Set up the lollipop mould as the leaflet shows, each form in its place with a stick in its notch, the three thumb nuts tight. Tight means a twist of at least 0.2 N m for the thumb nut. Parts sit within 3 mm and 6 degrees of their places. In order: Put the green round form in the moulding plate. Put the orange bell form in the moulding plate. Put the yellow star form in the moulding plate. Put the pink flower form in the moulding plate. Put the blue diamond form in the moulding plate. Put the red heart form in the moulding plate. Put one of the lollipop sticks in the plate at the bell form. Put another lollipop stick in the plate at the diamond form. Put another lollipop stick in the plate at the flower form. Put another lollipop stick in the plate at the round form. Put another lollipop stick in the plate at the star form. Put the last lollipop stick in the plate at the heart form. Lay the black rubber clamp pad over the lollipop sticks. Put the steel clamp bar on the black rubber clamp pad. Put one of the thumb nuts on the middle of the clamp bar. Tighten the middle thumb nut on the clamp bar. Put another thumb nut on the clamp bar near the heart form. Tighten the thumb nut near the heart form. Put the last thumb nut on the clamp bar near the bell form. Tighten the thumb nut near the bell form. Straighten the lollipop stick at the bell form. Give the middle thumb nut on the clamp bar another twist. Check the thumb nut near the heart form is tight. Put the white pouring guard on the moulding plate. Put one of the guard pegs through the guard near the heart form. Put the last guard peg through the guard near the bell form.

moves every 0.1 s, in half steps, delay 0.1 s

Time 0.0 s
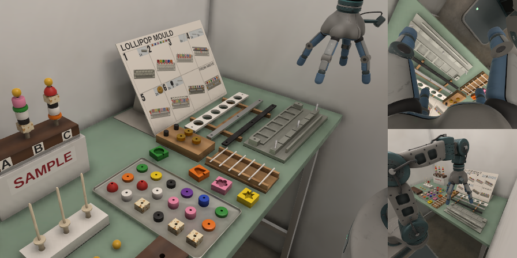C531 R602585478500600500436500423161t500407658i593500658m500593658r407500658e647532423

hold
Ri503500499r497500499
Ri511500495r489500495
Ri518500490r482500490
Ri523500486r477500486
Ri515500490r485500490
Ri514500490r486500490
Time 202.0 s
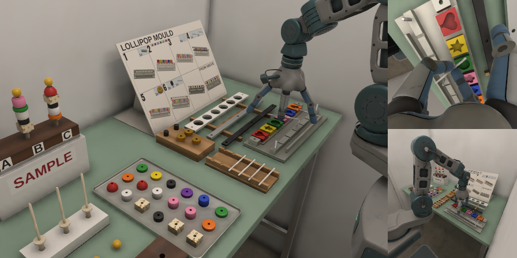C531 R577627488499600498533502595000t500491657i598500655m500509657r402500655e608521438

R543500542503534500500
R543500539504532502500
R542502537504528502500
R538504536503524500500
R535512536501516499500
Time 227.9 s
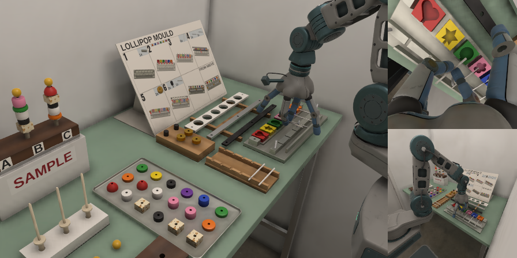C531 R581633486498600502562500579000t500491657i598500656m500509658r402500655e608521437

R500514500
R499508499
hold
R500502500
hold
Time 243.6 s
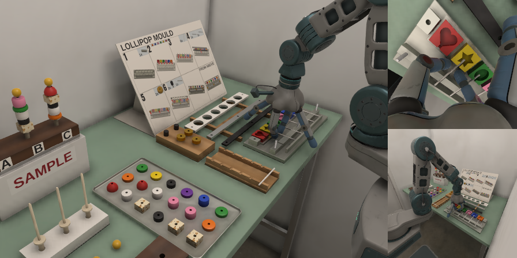C531 R572638477498600502562500578016t500483657i617500644m500518657r384500645e603521436

Ri505500496r494500495
Rr495500496
hold
R500496500
R500484500r499500499
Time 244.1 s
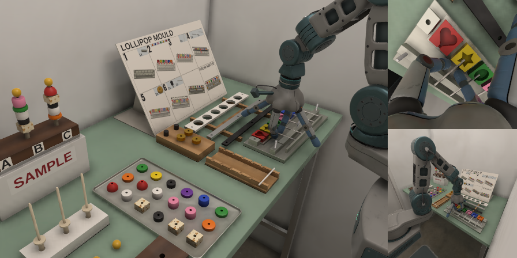C531 R572638477498600502562500578015t500483657i623500639m500517657r377500639e603521435

R499468496500498500500
R496454487499496499500
R490452474499488499500
R486462461499480499500
R485476454496472498500
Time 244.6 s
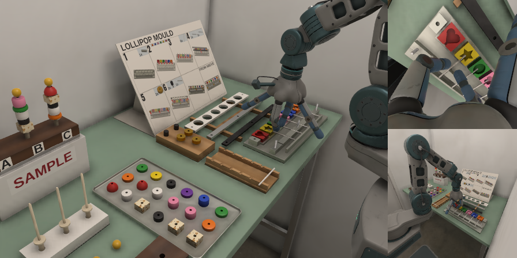C531 R571628474498600501557500582015t500483657i624500639m500517657r376500638e607519426

R484490458496466498500
R485498462496464498500
R486500464496464498500
R486500464496464498500
R485500462496464498500
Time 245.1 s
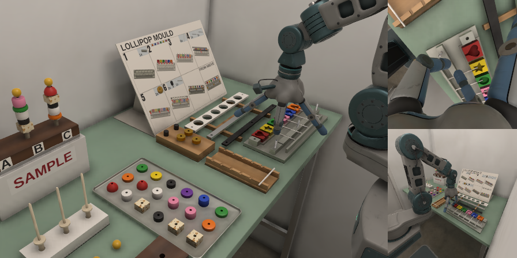C531 R567626463500600498529502596015t500483657i624500639m500517657r376500638e608519422

R486500461494464500500
R486500461494464500500
R486500461496464498500
R485500462497464500500
R485500462497466500500
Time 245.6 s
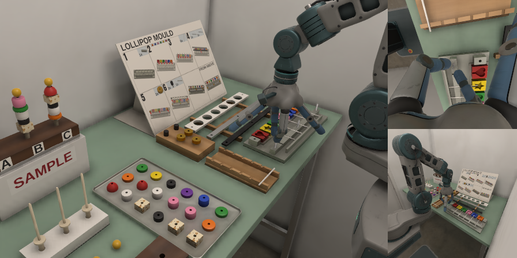C531 R564626453502600495498505600015t500483657i624500639m500517657r376500638e608519420

R488500463496466498500
R488500463496464498500
R486500464496464498500
R486500464496464498500
R486500464496466498500
